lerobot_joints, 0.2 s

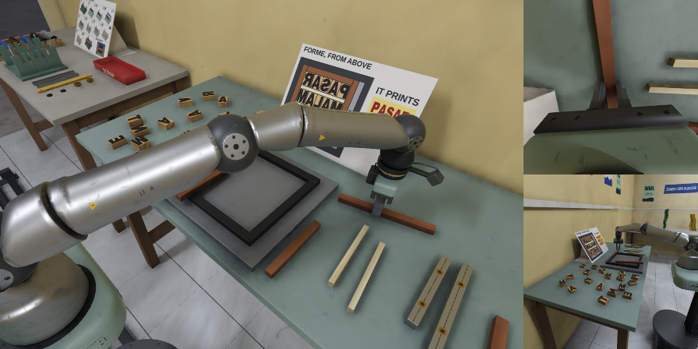R joints 19 74 -29 33 29 77 42, 693 -330 20, 0 0 -100, -97 -22 0, 19. Torso joints 486. Base. Camera 112 -466 587, 55 51 -66, 67 -74 -1
{"j1.pos": 19.2, "j2.pos": 73.9, "j3.pos": -29.2, "j4.pos": 32.5, "j5.pos": 28.8, "j6.pos": 77.3, "j7.pos": 42.3, "grip.pos": 17, "t1.pos": 485.8, "forward.pos": 0.0, "left.pos": 0.0, "turn_left.pos": 0.0}

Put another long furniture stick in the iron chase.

{"j1.pos": 19.0, "j2.pos": 72.2, "j3.pos": -29.2, "j4.pos": 33.1, "j5.pos": 28.5, "j6.pos": 78.5, "j7.pos": 42.3, "grip.pos": 8, "t1.pos": 485.9, "forward.pos": 0.0, "left.pos": 0.0, "turn_left.pos": 0.0}
